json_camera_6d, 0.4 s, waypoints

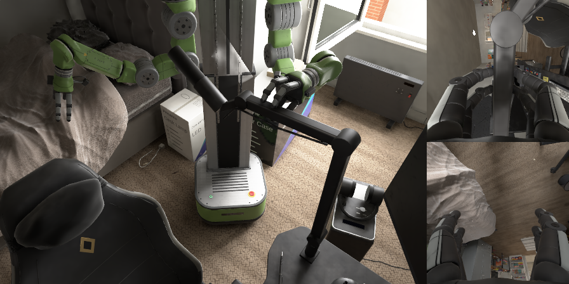R -602 -139 1238, -32 76 56, 41 65 -64, 126, tips 18 -74 147, 18 74 147, -18 74 147, -18 -74 147. L 151 -97 837, -75 52 -41, 11 71 69, 27, tips 19 30 147, 18 -13 144, -18 -13 144, -18 30 147. Camera 1879, -4 -69 -72
{"right": {"position": [-0.602, -0.139, 1.238], "rotation": [0.854, -0.021, 0.520, 0.408, 0.647, -0.644], "gripper": 0.126, "thumb": [0.018, -0.074, 0.147], "index": [0.018, 0.074, 0.147], "middle": [-0.018, 0.074, 0.147], "ring": [-0.018, -0.074, 0.147]}, "left": {"position": [0.151, -0.097, 0.837], "rotation": [-0.655, -0.472, 0.590, 0.113, 0.711, 0.694], "gripper": 0.027, "thumb": [0.019, 0.030, 0.147], "index": [0.018, -0.013, 0.144], "middle": [-0.018, -0.013, 0.144], "ring": [-0.018, 0.030, 0.147]}}

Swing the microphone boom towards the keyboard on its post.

{"right": {"position": [-0.603, -0.141, 1.239], "rotation": [0.852, -0.031, 0.522, 0.418, 0.640, -0.644], "gripper": 0.126, "thumb": [0.018, -0.074, 0.147], "index": [0.018, 0.074, 0.147], "middle": [-0.018, 0.074, 0.147], "ring": [-0.018, -0.074, 0.147]}, "left": {"position": [0.150, -0.113, 0.824], "rotation": [-0.659, -0.494, 0.568, 0.066, 0.714, 0.697], "gripper": 0.013, "thumb": [0.018, -0.001, 0.136], "index": [0.018, 0.011, 0.130], "middle": [-0.018, 0.011, 0.131], "ring": [-0.018, -0.013, 0.129]}}
